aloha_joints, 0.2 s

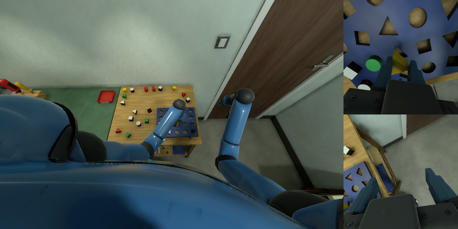R joints 0 17 113 0 -104 0, 586 -215 1030, 43 0 -90, 0 -100 0, 94. L joints -20 10 93 0 -103 7, 475 72 856, 0 0 -100, -23 -97 0, 33. Torso joints 728. Base. Camera 95 17 1636, 48 13 -87, 25 -97 0
[-0.351, 0.182, 1.624, -0.003, -1.806, 0.120, 0.35, -0.005, 0.298, 1.969, -0.007, -1.819, 0.003, 1.00, 0.728, 0.000, 0.000, 0.000]

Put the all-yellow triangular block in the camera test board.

[-0.352, 0.183, 1.621, -0.003, -1.803, 0.121, 0.00, -0.004, 0.298, 1.969, -0.006, -1.819, 0.002, 1.00, 0.728, 0.000, 0.000, 0.000]
